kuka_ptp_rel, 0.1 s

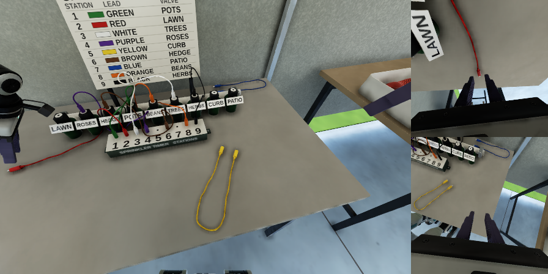R joints 115 81 -87 112 102 -94 8, 426 -367 268, 31 15 -94, 43 -90 0, 32. L joints 104 63 -123 78 77 -91 -51, 435 591 71, -21 47 -86, -91 -41 1, 32. Torso joints 330. Base. Head 0 50. Camera 147 0 495, 64 0 -76, 0 -100 0

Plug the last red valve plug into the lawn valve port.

L: PTP_REL {A1 -0.66, A2 -0.05, A3 -0.07, A4 -0.43, A5 -0.07, A6 0.73, A7 -0.06}
